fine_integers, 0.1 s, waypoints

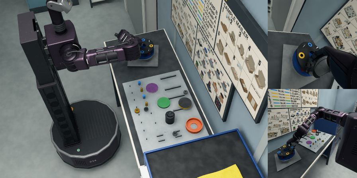R 465 57 119, 0 0 -100, 90 44 0, 18, tips 12 23 104, 20 54 105, 6 53 105, -8 34 51, -18 34 46. Base. Camera 129 -1400 1577, 12 61 -78, 96 -28 -7
46468,5692,11874,-16631,-26603,-24,1761,1231,2295,10418,1991,5357,10521,574,5276,10505,-781,3364,5070,-1754,3386,4570,0,0,0

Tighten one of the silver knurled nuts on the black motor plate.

46530,5706,11922,-24217,-19937,43,245,1528,4383,9722,1819,4288,10147,500,4381,10102,-799,3361,4840,-1763,3385,4340,-13,-15,-1
